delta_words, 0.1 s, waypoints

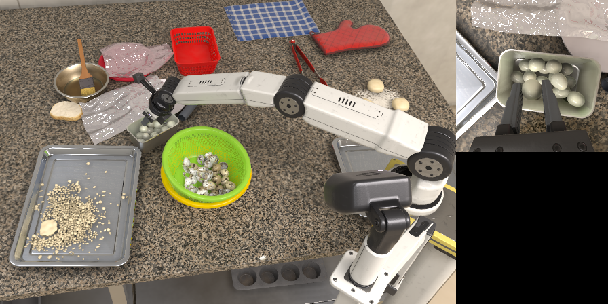R -182 1036 1008, -41 87 29, 58 0 82, 22. Camera 1134, 4 76 65, 100 -5 0

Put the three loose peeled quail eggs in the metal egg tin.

R down 31 tipaway 0 close 2
